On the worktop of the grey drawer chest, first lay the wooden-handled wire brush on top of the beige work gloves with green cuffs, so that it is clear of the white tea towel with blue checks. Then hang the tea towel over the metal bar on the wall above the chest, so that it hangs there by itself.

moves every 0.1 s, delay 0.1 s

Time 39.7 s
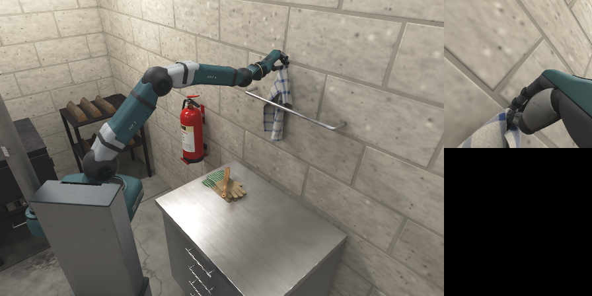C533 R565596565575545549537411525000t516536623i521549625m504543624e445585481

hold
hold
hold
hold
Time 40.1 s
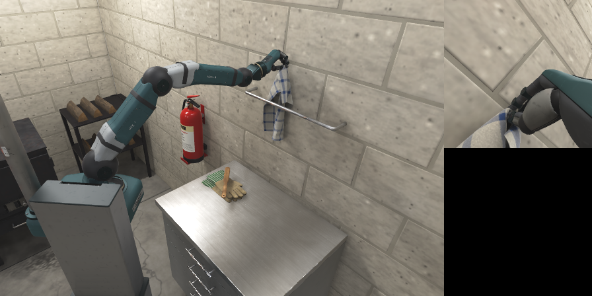C533 R565596566575545549537411525000t516536623i521549625m504543624e445585481

hold
hold
hold
hold
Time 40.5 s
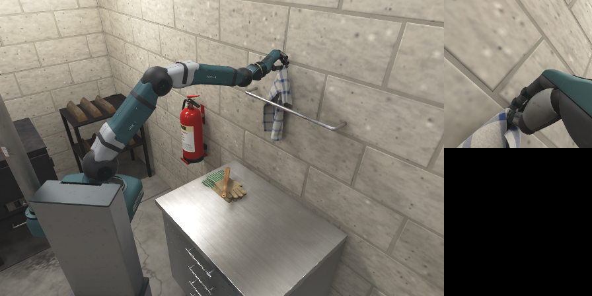C533 R565596565575545549537411525000t516536623i521549625m504543624e445585481

hold
R489499490499500502500
R478498481498501504500
R468497473497501505500
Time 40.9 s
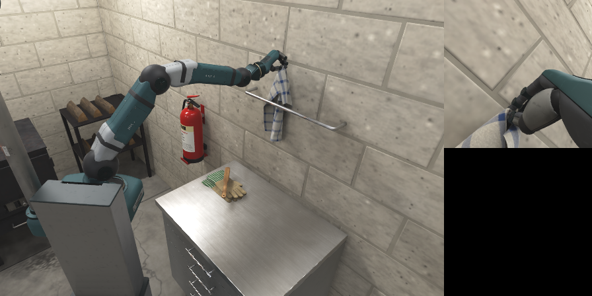C533 R563597563574547549539412525000t516536623i521549625m504543624e443583480

R464498470496501505500
R463504469496501506500
R463510469496501506500
R464518470496501505500
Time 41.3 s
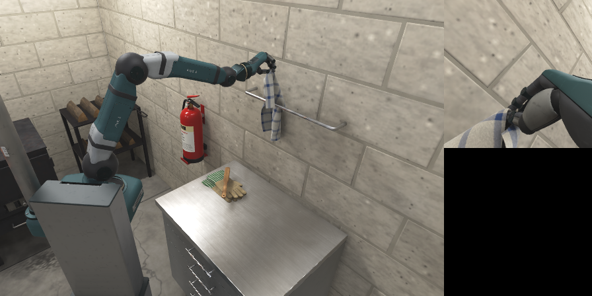C533 R547597550571554545546416529000t516536623i521549625m504543624e429571470

R465525471497501505500
R468531474497501505500
R472536476497501504500
R477542480498501504500
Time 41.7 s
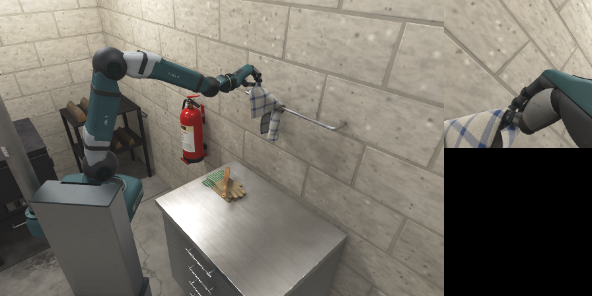C533 R532609538568560542551420532000t516536623i521548625m504543624e416565462

R481546484498501504500
R486549488498501503500
R491550492498500503500
R497552497498500503500
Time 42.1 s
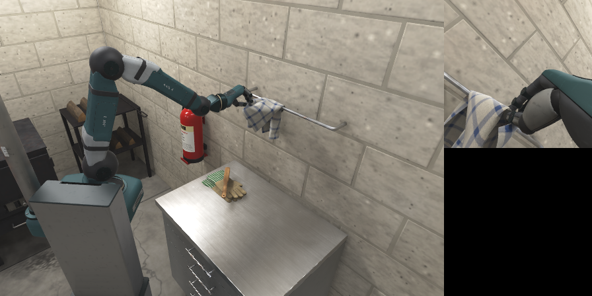C533 R525628531566564540555423533000t516536623i521548625m504543624e415564461

R502552501498500503500
R508551507
R514549512499500502500
R520545516499499502500
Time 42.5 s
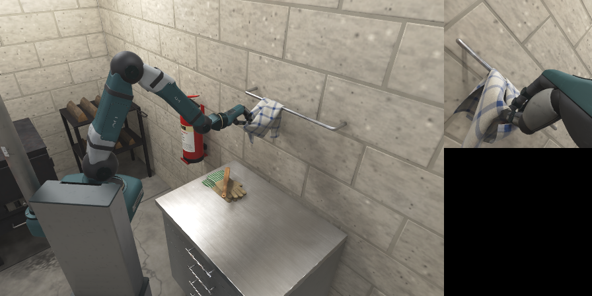C533 R526651533564567539557425535000t516536623i521548625m504543624e426569468

R523540519499499502500
R525533521
R525526521499499501500
R521520518
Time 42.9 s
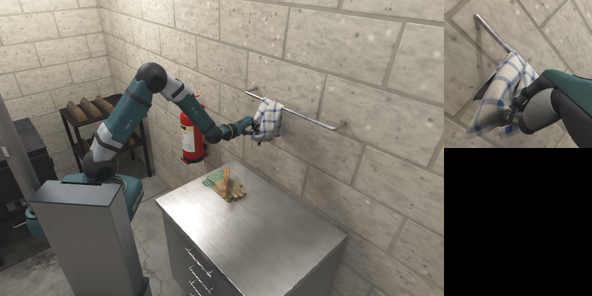C533 R536667541562569539559427536000t516536623i521548625m504543624e441581477

R517514514
R510506508500500500500
hold
hold
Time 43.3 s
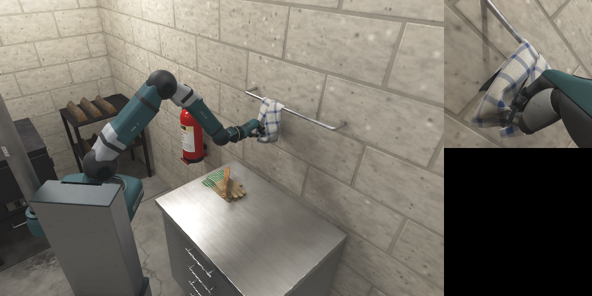C533 R543672546561569538559428537000t516536623i521548625m504543624e448588482

hold
R500500500
hold
hold
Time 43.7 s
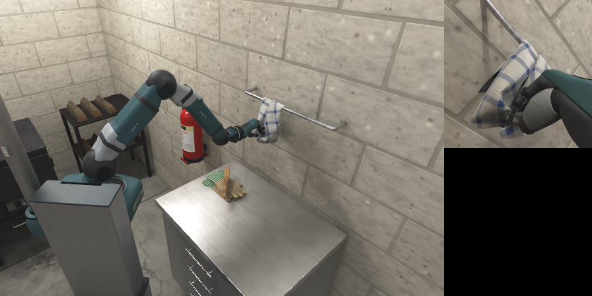C533 R542672546561569538559428537000t516536623i521548625m504543624e448588482

hold
hold
hold
hold
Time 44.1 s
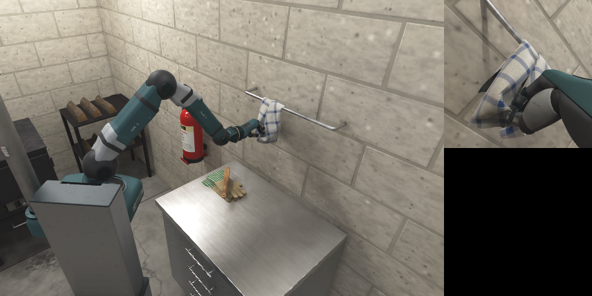C533 R542672546561569538559428537000t516536623i521548625m504543624e448588482

Rt503529487
Rt502525490i498484492m501496497
Rt500508497i500500498m500511501
Rt499490501i500515501m499523502
